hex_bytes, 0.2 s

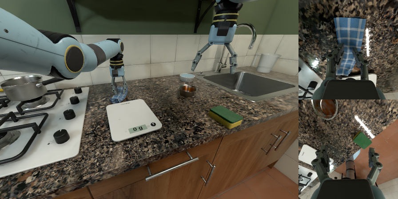R 229 119 431, 0 100 0, 91 0 -41, 104. L -159 278 593, 0 100 -1, 100 0 9, 26. Head 24 29. Camera 289, 0 48 88, 100 0 0

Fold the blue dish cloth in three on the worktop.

7FF8008008008008000028238486F980680B812BF3800800
